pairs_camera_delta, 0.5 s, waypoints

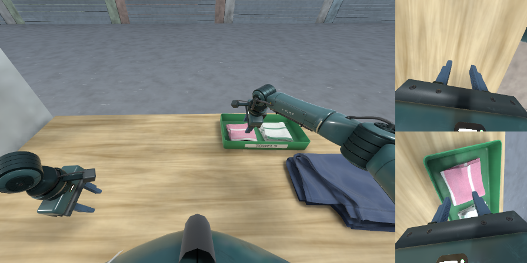R 227 -29 723, 0 46 89, 3 -89 46, 51. L -309 202 464, 15 60 78, -1 79 -61, 42. Base. Head 0 42. Camera 1382, 0 -74 -67

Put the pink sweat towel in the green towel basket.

R: position x=+1 y=+0 z=-32 rotation rx=-0.8 ry=-0.1 rz=-0.1 grip=+8 | base forward=+0 left=+0 turn_left=+0.0
